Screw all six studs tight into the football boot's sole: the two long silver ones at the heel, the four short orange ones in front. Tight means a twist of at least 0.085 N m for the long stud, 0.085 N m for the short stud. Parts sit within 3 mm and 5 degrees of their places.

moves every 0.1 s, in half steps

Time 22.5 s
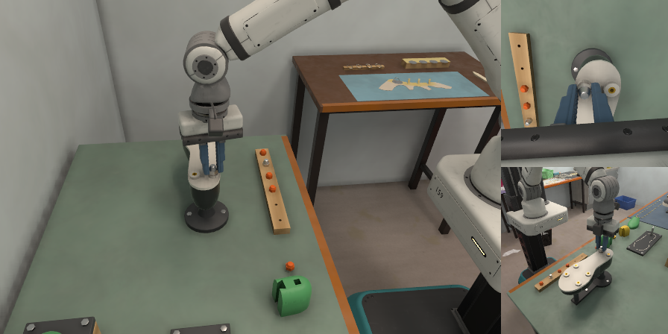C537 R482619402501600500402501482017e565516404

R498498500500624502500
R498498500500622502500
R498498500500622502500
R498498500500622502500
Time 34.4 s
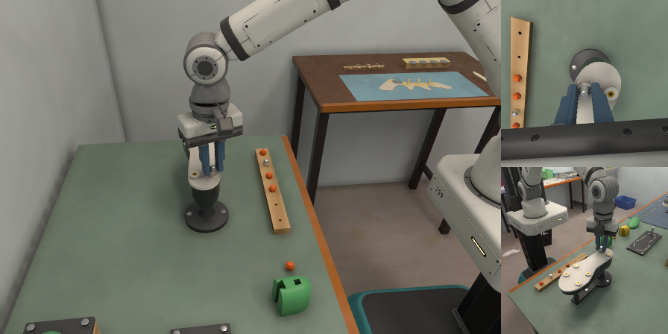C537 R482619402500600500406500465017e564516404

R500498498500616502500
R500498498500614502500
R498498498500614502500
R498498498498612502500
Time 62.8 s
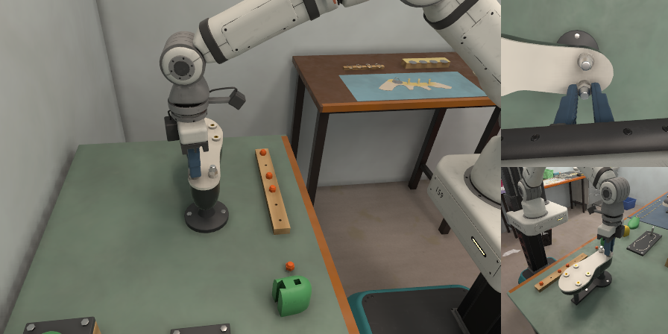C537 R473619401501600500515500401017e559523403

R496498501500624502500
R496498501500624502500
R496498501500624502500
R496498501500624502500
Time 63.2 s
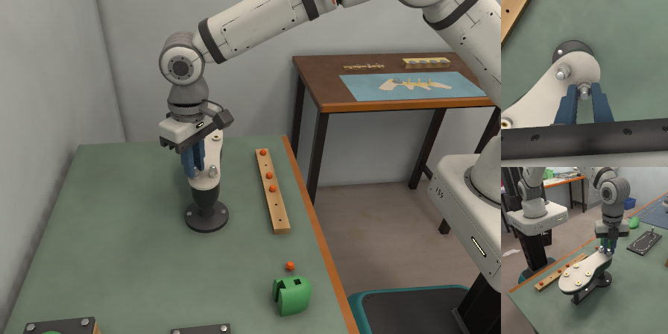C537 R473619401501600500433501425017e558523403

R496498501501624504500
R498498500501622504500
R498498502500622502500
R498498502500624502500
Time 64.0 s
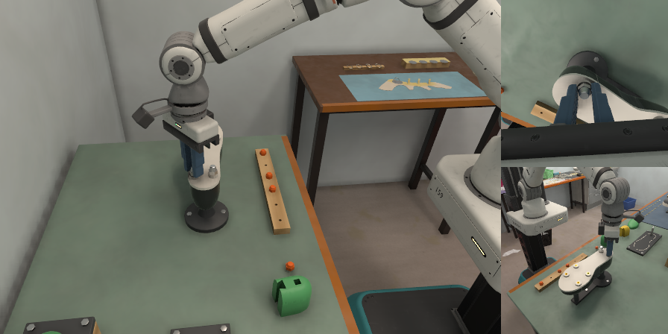C537 R473619401500600500439500579017e559523404

R500498502500596502500
R500498500500550500500
hold
hold
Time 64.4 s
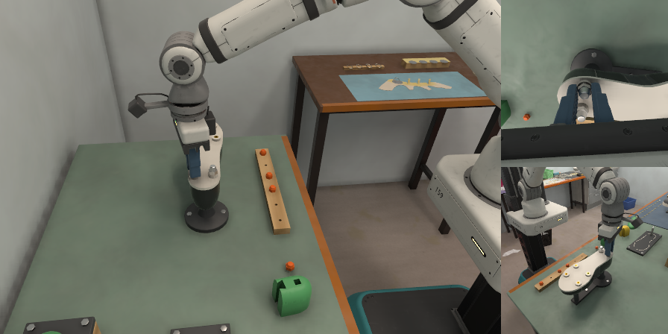C537 R473619401500600500468500595017e559523404

R500498500500500500514
R500498500500500500507
hold
hold
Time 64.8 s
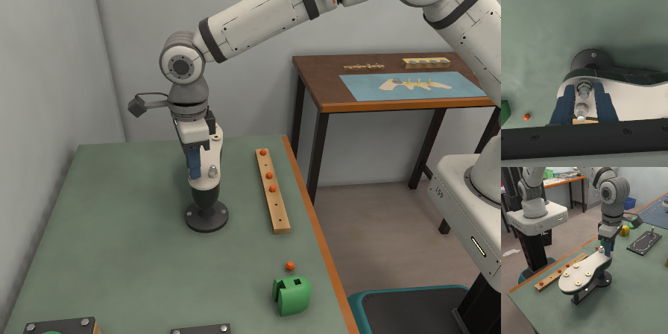C537 R473619401500600500468500595024e559523404

R500500500500492500500
R500500500500450500500
R500500500500406500500
R502500500500384500500
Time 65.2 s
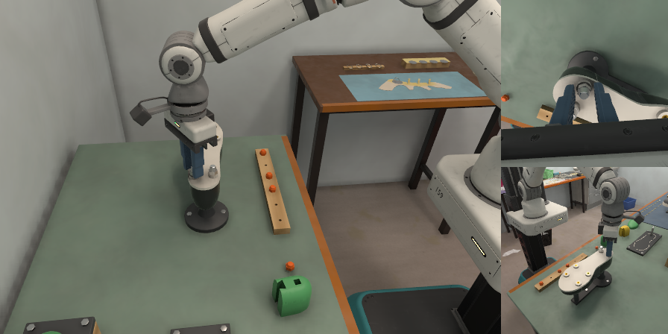C537 R473619401500600500430500572024e559523404

R502500500500380500500
R500498500500378500500
R500500502500378500500
R500500502500378498500
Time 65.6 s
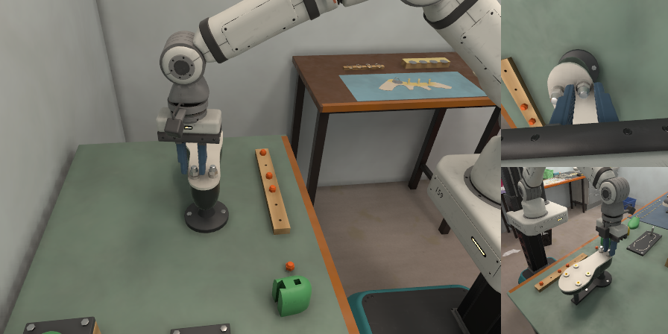C537 R473619401500600500400500493024e559522404

R500500500502378498500
R500500500500378500500
R502500500500380500500
R502498502500380500500
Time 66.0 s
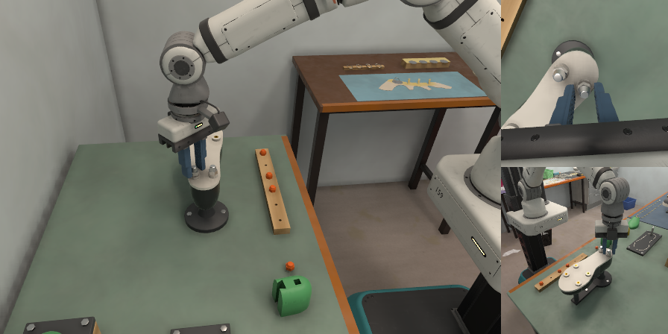C537 R473619401500600500441500419024e559523404

R500498500500378500500
R500500500500378498500
R500500500500378498500
R500500500500378500500
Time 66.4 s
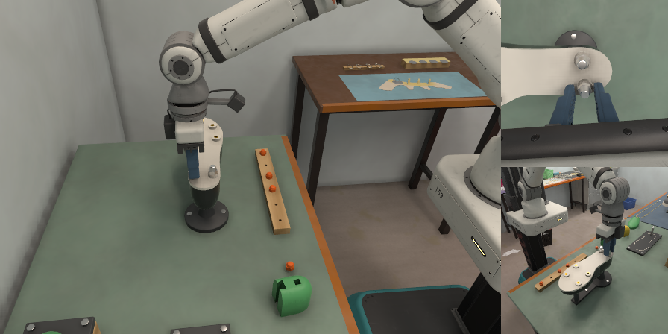C537 R473619401500600500525500403024e558523404

R500500500500378500500
R500498500500378500500
R500500500500380500500
R500500500500380500500
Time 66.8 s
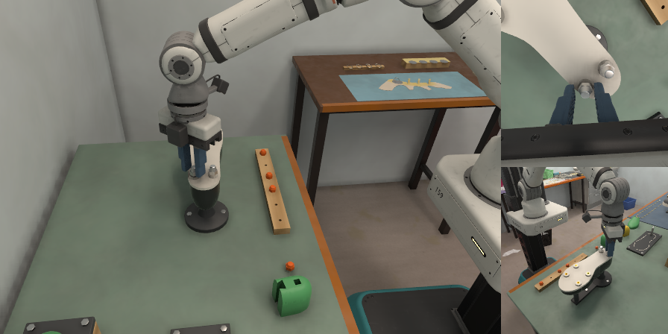C537 R473619401500600500590500456024e559523404

R502500500502378500500
R500498500500378500500
R500498500500378500500
R500500500500378500500
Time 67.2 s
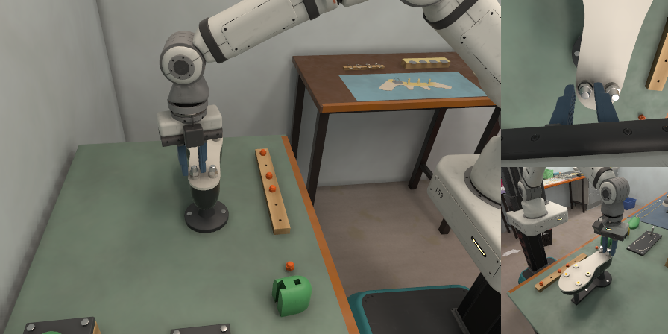C537 R473619401500600500591500541024e559523404

R500500500500386500476
R500500500500428500500
R500500500500472500500
R502500500
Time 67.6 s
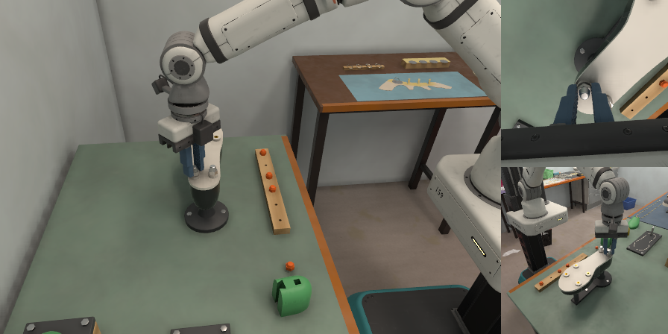C537 R473619401500600500565500576017e559523404

hold
hold
R500500498500508500500
R500500498500548500500
R500500498500592500500
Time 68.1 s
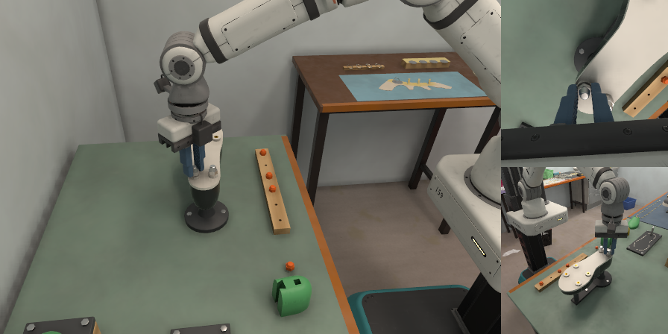C537 R473619401500600500575500567017e559523404

R500500498500618500500
R500500498500622502500
R500500498500624502500
R500500498500624502500
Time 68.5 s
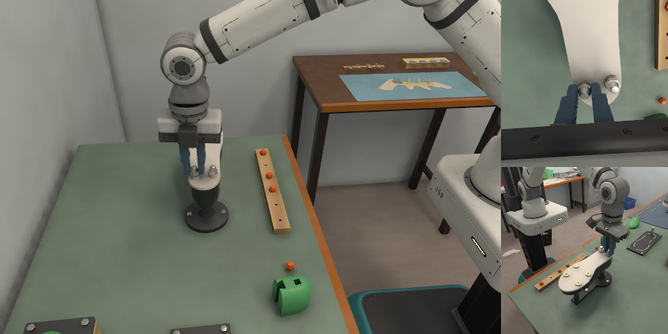C537 R473619401500600501599500488017e559523403

R498498498498624500500
R498498498498622502500
R498498498500622502500
R498498498500622502500
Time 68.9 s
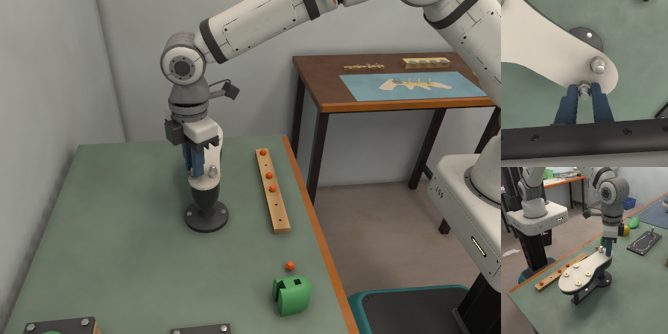C537 R473619401501600500555500416017e559523403

R496498499500624502500
R496498499500624502500
R496498501500624502500
R496498501501624504500
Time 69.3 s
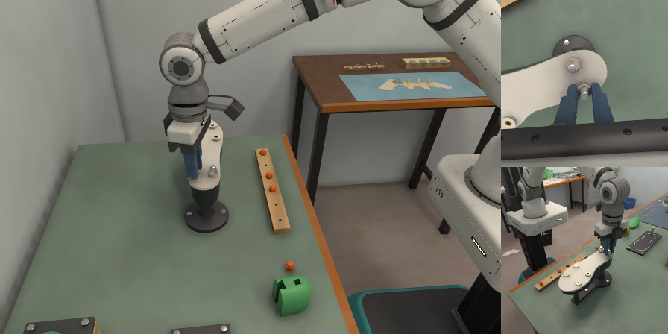C537 R473619401501600500471500404017e558523403

R496498501501624504500
R496498501500622502500
R496498501500622502500
R496498503500624502500
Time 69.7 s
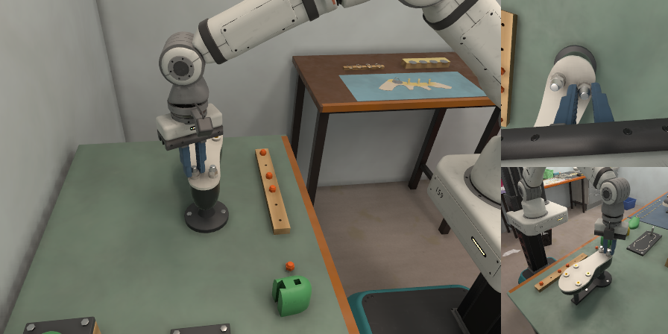C537 R473619400501600500408501460017e558523403

R498498502500624502500
R498498502500624502500
R498498502500622502500
R498498502500622502500
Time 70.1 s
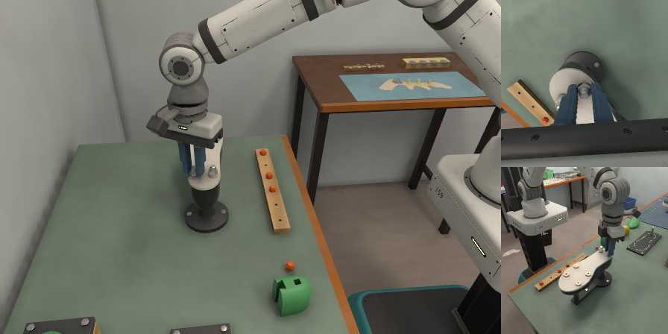C537 R473619400501600499411501546017e558523404

R500498502502622502500
R500498502502614502500
R500498502500572502500
R500498502500528500500
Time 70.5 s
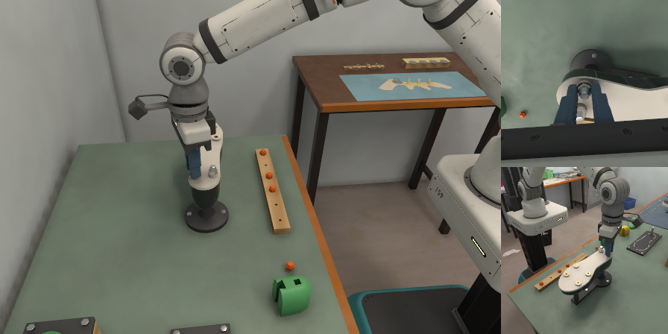C537 R473619401500600500465500594017e559523404

hold
hold
R500498500500500500514
R500498500500500500507
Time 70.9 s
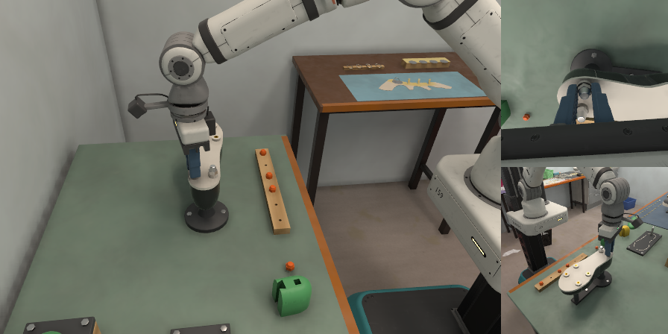C537 R473619401500600500467500595017e558523404

hold
hold
R500500500500492500500
R500500500500452500500
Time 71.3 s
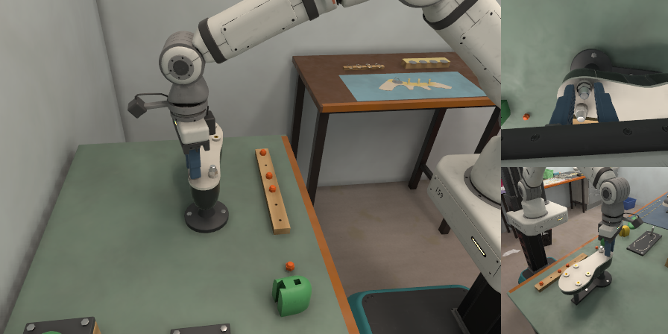C537 R473619401500600500466500594024e558523404

R502500500500408500500
R502500500500382500500
R500500500500378500500
R500500500500378500500
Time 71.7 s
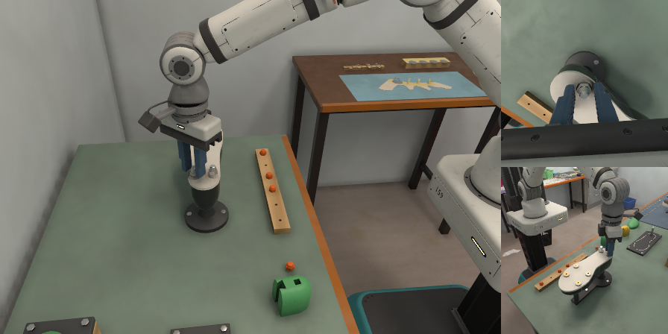C537 R473619401500600500411500545024e559523404

R500500500500378500500
R502498500500378498500
R502498502500380498500
R500500500500380500500
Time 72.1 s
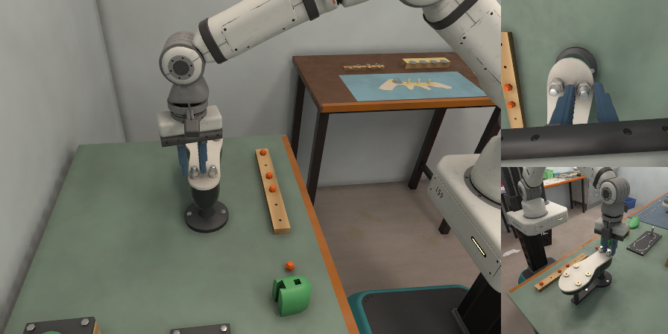C537 R473619401500600500408500461024e559523404

R500500500500378500500
R500500500500378500500
R500500500500378500500
R500500500500378500500
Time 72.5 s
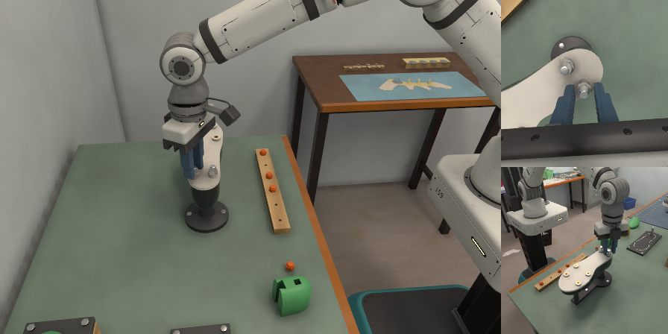C537 R473619401500600500471500404024e559523404

R500498500502378500500
R500498500502378498500
R500500500500378498500
R500500500500380500500
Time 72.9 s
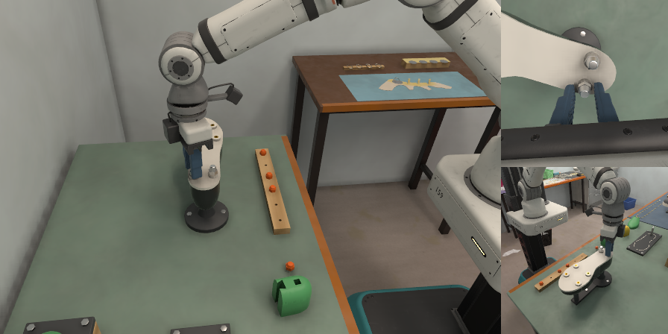C537 R473619401500600500555500416024e558523403

R500500502500380500500
R502498500500378500500
R500500500500378500500
R500500500500378500500
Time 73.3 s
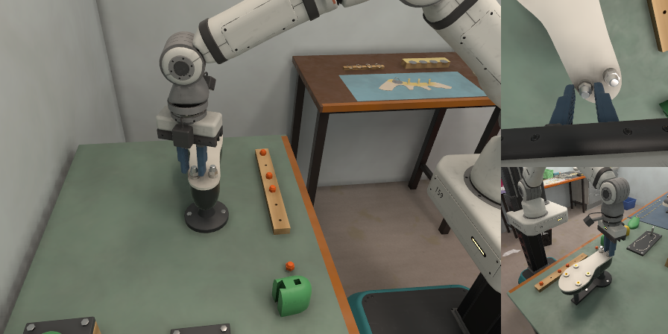C537 R473619401500600500599500488024e559523404

R500500500500378500500
R500500500500378500500
R502500500500386500500
R502498500500428500500
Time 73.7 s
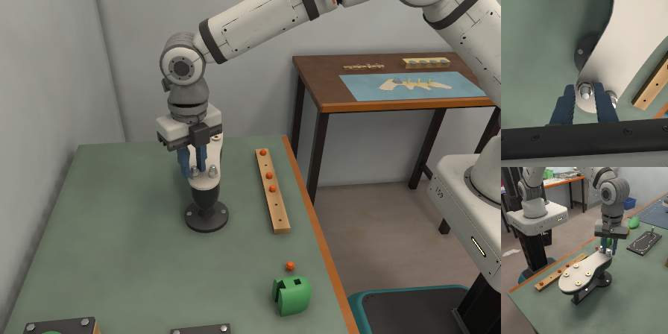C537 R473619401500600500574500567024e559523404

R500498500500472500500
hold
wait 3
R500500500500500500476
hold
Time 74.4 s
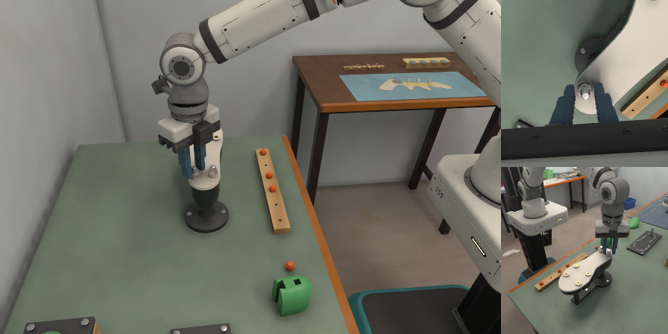C537 R473619401500600500565500576024e559523404

hold
hold
hold
hold
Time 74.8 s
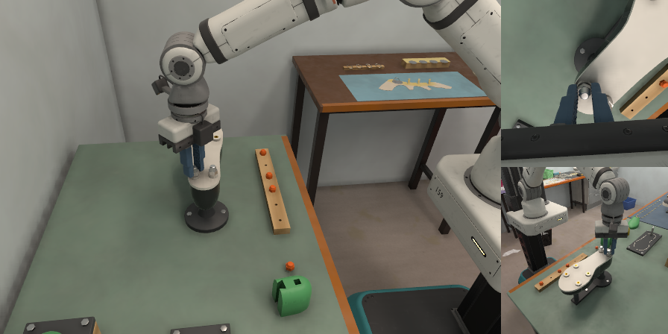C537 R473619401500600500565500576017e559523404

R500498498500526500500
R500498498500570500500
R500498498500602500500
R500498498500614502500
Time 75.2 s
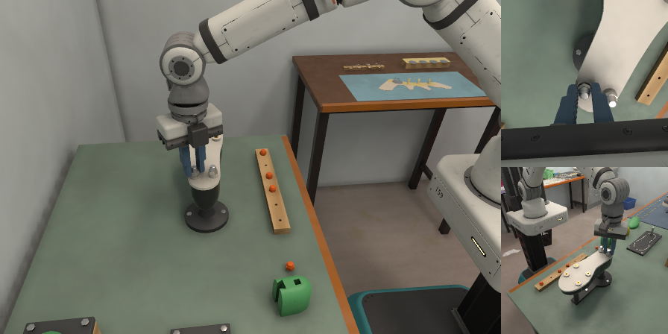C537 R473619401500600500590500543017e558523404

R500498498500602502500
R500498498500572500500
R500498498500550500500
R498498498500540500500
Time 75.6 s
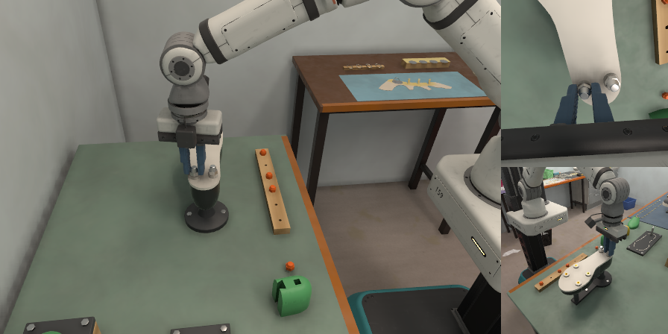C537 R473619401500600500599500488017e559523403

R498498498500540500500
R498498498498540502500
R498498498498556502500
R498498498500584502500
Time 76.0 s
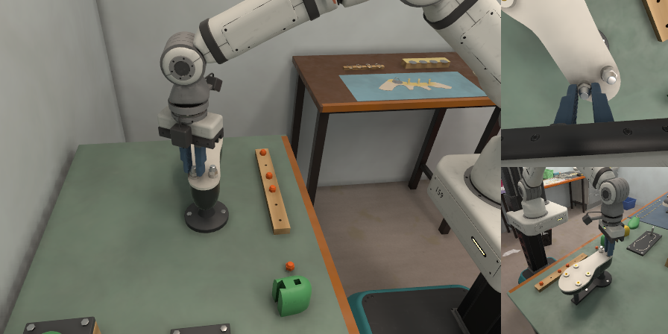C537 R473619401500600500591500458017e559523404

R498498498500592502500
R498498498500570502500
R498498498500550502500
R498498498500540502500
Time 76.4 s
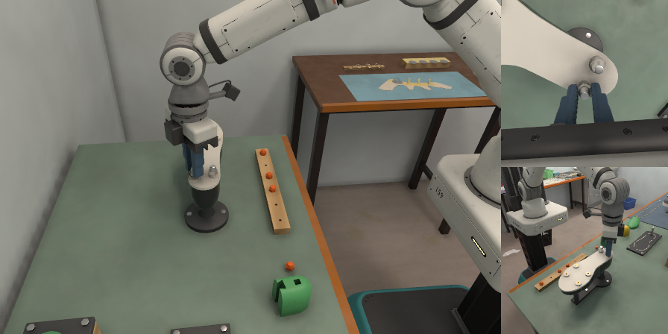C537 R473619401501600500558500419017e559523403

R498498498500540502500
R498498498500540502500
R498498498500556502500
R498498498500586502500
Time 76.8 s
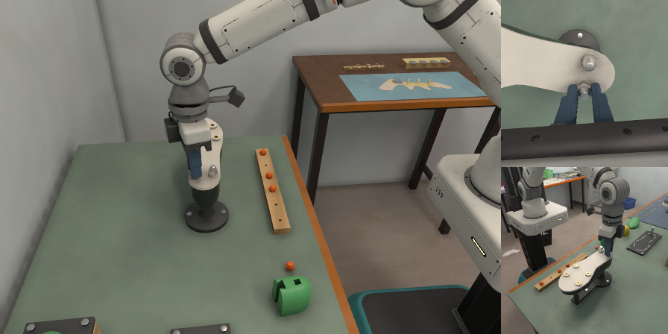C537 R473619401501600500529500404017e559523403

R496498499500608502500
R496498501500616502500
R496498501500610502500
R496498501500600502500
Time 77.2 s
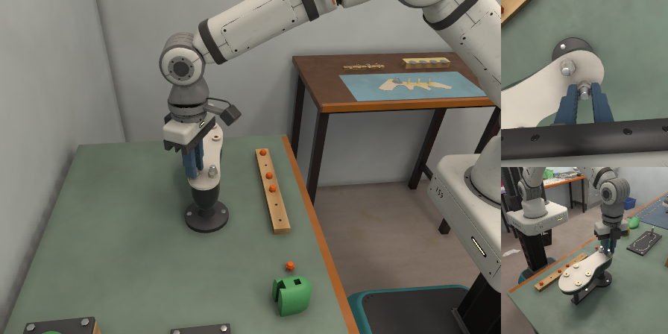C537 R473619401501600500454500411017e558523403

R496498501500588502500
R496498501500576502500
R496498501500558502500
R498498502500540502500
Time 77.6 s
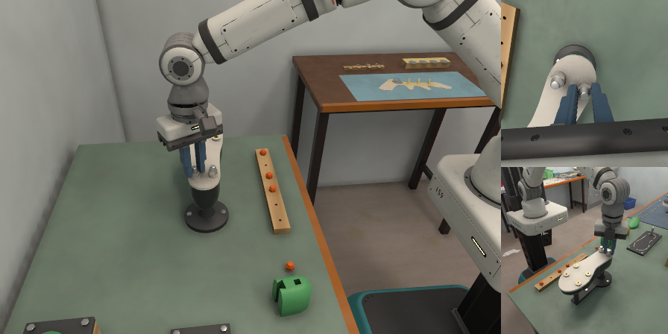C537 R473619401501600499415501447017e558523404

R498498502500528502500
R498498502500522502500
R498498500502520502500
R498498500502522500500
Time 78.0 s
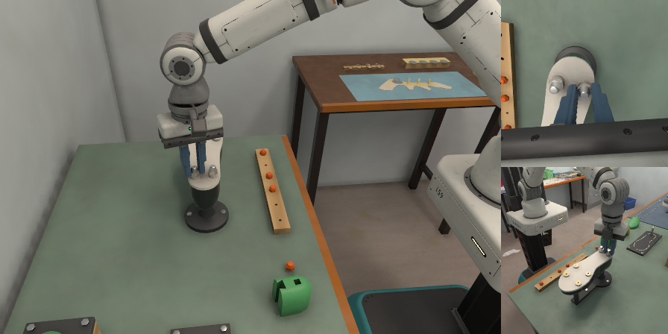C537 R473619401500600500407500463017e559523404

R498498500500522500500
R498498500500522500500
R500500500500496500500
hold
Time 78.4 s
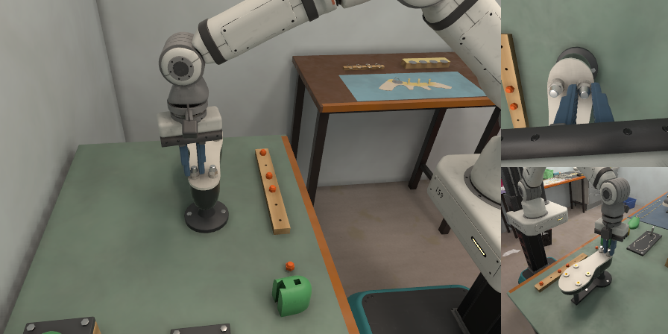C537 R473619401501600500404501472017e558523403

hold
hold
hold
R500500500500524500500
R500500500500548500500
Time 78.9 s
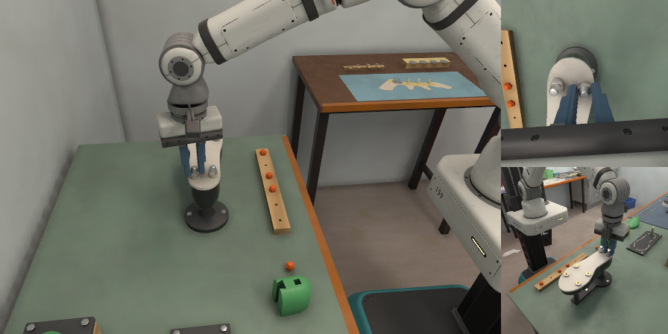C537 R473619401501600500403501474017e558523403

R500500500500556500500
R500500500500548500500
R500500500500536500500
R500500500500524500500
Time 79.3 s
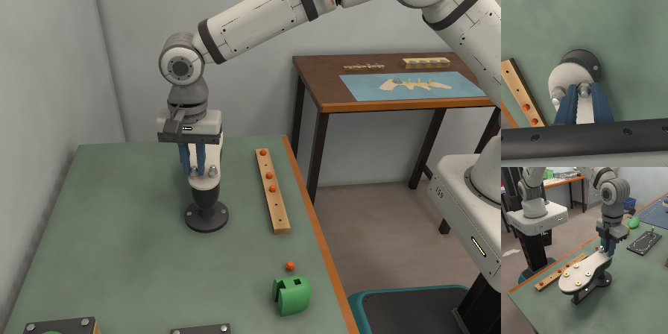C537 R473619401501600500400501508017e558523404

R500500500500512500500
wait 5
R500502500
hold
hold
R500502500500500500514
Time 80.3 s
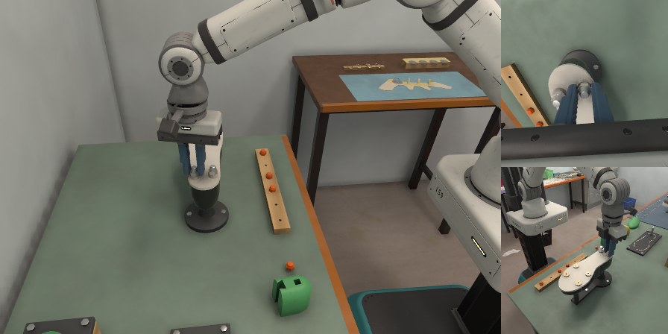C537 R473619401501600500401501513017e558523404

R500502500500500500508
hold
hold
hold
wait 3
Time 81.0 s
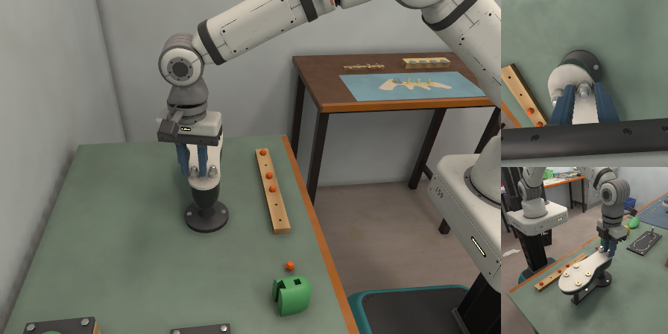C537 R473619401501600500401501513025e558523404

R502476500500492502500
R507454496500482500505
R529448484500468500500
R551464469500456500500
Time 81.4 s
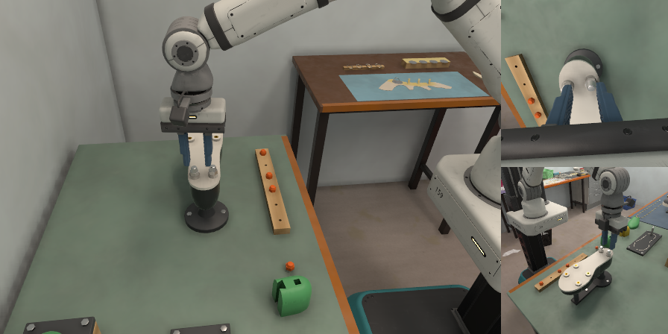C537 R477612399501600500400501496030e562519403

R574492454500450500500
R590518449500448500500
R593542446500448498500
R591554447500448498500
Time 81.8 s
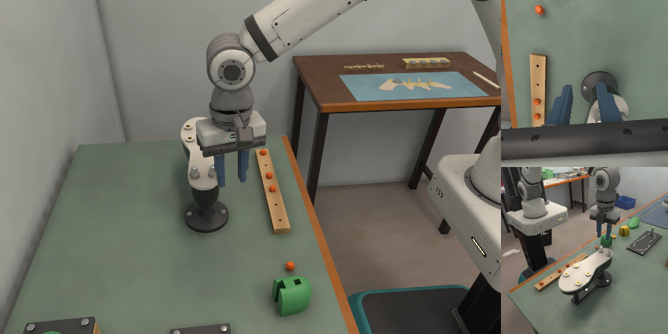C537 R495616388501600500408501460030e572509399

R587564447500450498500
R582568451500450500500
R576574454500448500500
R573580456500448500500
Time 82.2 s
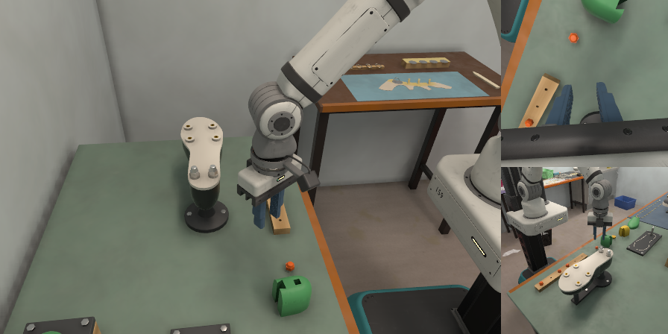C537 R512631378500600501429501429030e577507393

R564582462500450498500
R553578469500452498500
R534562479500462500500
R522540487500476500500
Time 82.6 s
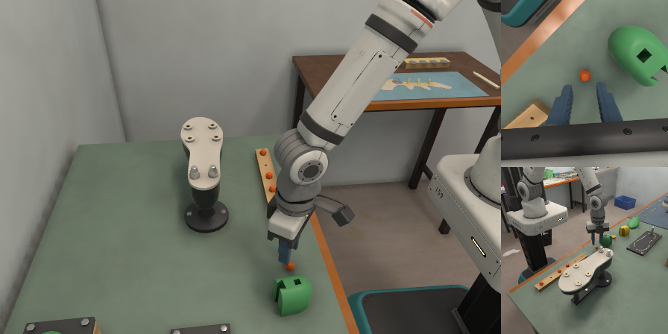C537 R521646372500600501454501411030e573510387

R511518496
R504506499498496500500
hold
R498498500500500500500
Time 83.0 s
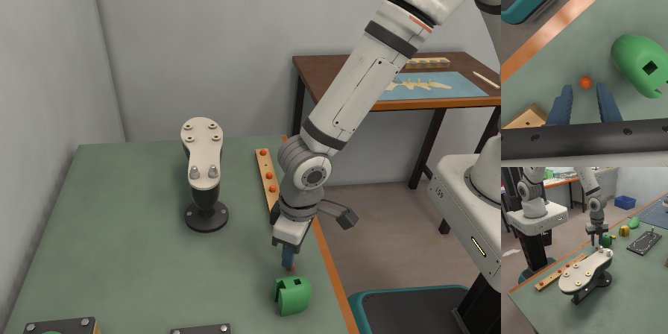C537 R522647372500600500457500410030e572511387

hold
hold
R502512498
R502522498
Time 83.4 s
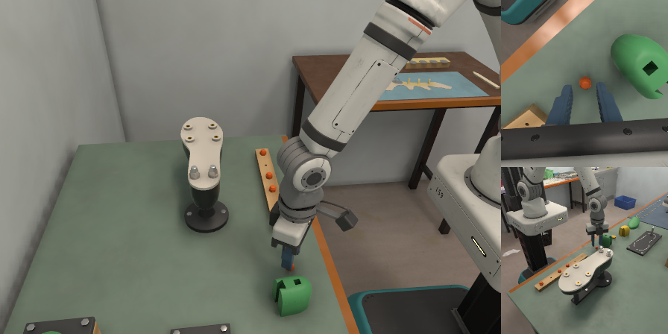C537 R522649372500600501457501410030e572512386

R502528498500502500500
R500524500
R500516500
R500508500
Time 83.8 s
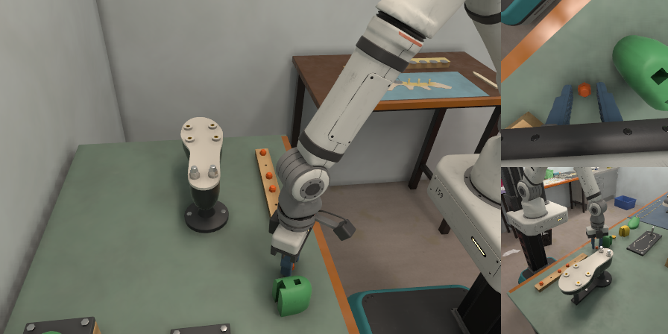C537 R522653371500600501456501410030e569514385

hold
hold
R500500500500500500470
hold
hold
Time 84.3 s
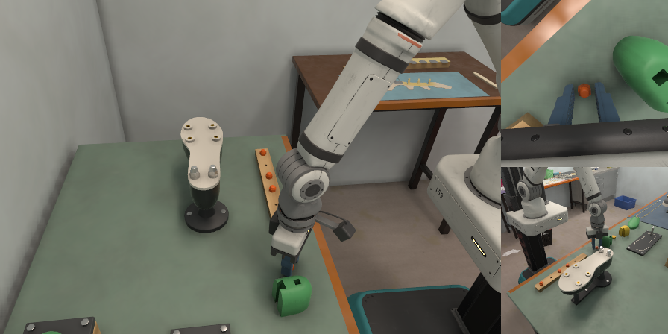C537 R522653371500600501456501410022e569515385

hold
hold
hold
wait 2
R496474503
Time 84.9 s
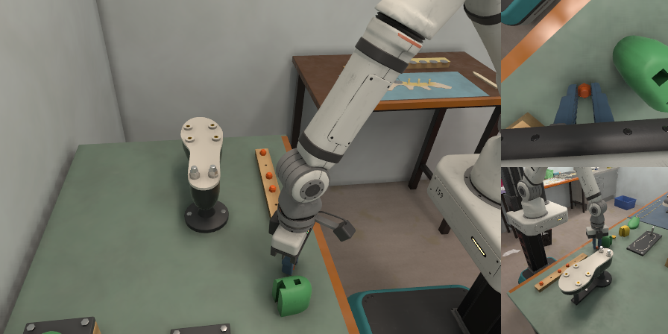C537 R522653371500600501456501410017e569515385

R492446510500496500500
R482418522500474500500
R470404535500448498500
R460400545500422498500
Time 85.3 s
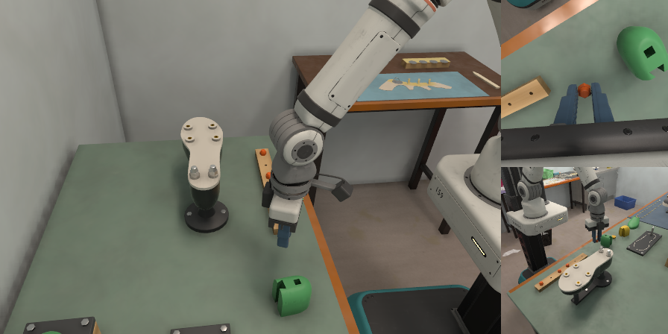C537 R517636377500600500480500402017e576508390

R456402552502404500500
R451408557502394500500
R445414562502392500500
R438426568500394500500
